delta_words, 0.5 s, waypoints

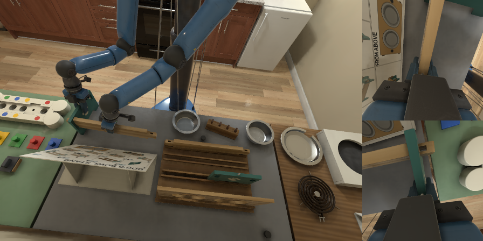R -447 734 482, -4 97 -25, -99 0 16, 19. L -283 736 381, -25 97 4, 15 0 99, 22. Base. Camera 833, 7 86 51, 100 -8 0

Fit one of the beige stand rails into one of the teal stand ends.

R right 1 tipaway 0 close 19 L up 1 tipaway 0 open 24 B500500500
